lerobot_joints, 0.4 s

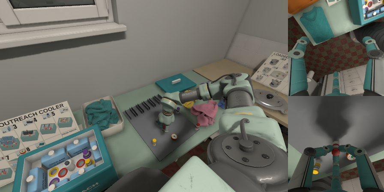R joints 65 72 -101 104 -127 68 -5, 370 -438 57, 0 0 -100, -91 -41 0, 15, tips 0 -17 144, 14 8 144, -13 7 144. L joints -14 133 16 85 -85 111 -119, 412 465 542, 0 0 -100, 0 -100 0, 142, tips 0 82 147, 71 -41 147, -71 -41 147. Torso joints 488. Base. Head -38 41. Camera 91 -52 731, 59 -46 -66, -62 -79 0
{"right_j1.pos": 65.1, "right_j2.pos": 72.2, "right_j3.pos": -101.4, "right_j4.pos": 103.6, "right_j5.pos": -126.8, "right_j6.pos": 68.1, "right_j7.pos": -5.2, "right_grip.pos": 11, "right_thumb_x.pos": 0.0, "right_thumb_y.pos": -16.7, "right_thumb_z.pos": 144.5, "right_index_x.pos": 13.6, "right_index_y.pos": 7.9, "right_index_z.pos": 144.3, "right_middle_x.pos": -12.8, "right_middle_y.pos": 7.1, "right_middle_z.pos": 144.0, "left_j1.pos": -14.0, "left_j2.pos": 132.9, "left_j3.pos": 16.4, "left_j4.pos": 85.2, "left_j5.pos": -84.9, "left_j6.pos": 111.4, "left_j7.pos": -118.8, "left_grip.pos": 100, "left_thumb_x.pos": 0.0, "left_thumb_y.pos": 82.0, "left_thumb_z.pos": 146.6, "left_index_x.pos": 71.1, "left_index_y.pos": -41.0, "left_index_z.pos": 146.5, "left_middle_x.pos": -71.1, "left_middle_y.pos": -41.0, "left_middle_z.pos": 146.5, "t1.pos": 487.5, "forward.pos": 0.0, "left.pos": 0.0, "turn_left.pos": 0.0, "pan.pos": -38.1, "tilt.pos": 41.2}

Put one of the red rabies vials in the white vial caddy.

{"right_j1.pos": 70.0, "right_j2.pos": 73.2, "right_j3.pos": -100.0, "right_j4.pos": 110.5, "right_j5.pos": -128.7, "right_j6.pos": 76.6, "right_j7.pos": -3.9, "right_grip.pos": 0, "right_thumb_x.pos": 0.0, "right_thumb_y.pos": -7.9, "right_thumb_z.pos": 140.6, "right_index_x.pos": 2.3, "right_index_y.pos": 1.7, "right_index_z.pos": 138.2, "right_middle_x.pos": -1.8, "right_middle_y.pos": 1.2, "right_middle_z.pos": 138.1, "left_j1.pos": -14.0, "left_j2.pos": 132.8, "left_j3.pos": 16.4, "left_j4.pos": 85.2, "left_j5.pos": -84.9, "left_j6.pos": 111.4, "left_j7.pos": -118.8, "left_grip.pos": 100, "left_thumb_x.pos": 0.0, "left_thumb_y.pos": 82.0, "left_thumb_z.pos": 146.6, "left_index_x.pos": 71.1, "left_index_y.pos": -41.0, "left_index_z.pos": 146.5, "left_middle_x.pos": -71.1, "left_middle_y.pos": -41.0, "left_middle_z.pos": 146.5, "t1.pos": 487.5, "forward.pos": 0.0, "left.pos": 0.0, "turn_left.pos": 0.0, "pan.pos": -37.9, "tilt.pos": 41.2}
